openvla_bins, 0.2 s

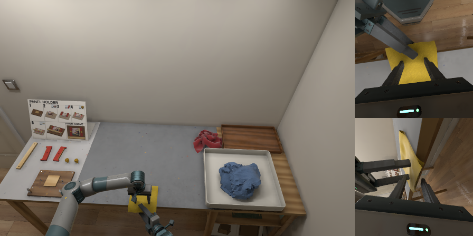R -214 544 1364, -61 -32 72, -3 92 38, 50. L -211 502 1385, -2 71 70, -100 -4 2, 70. Base. Camera 1349, 2 -71 -70

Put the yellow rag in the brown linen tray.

126 120 124 128 128 128 99 128 128 128 128 128 128 139 128 128 128
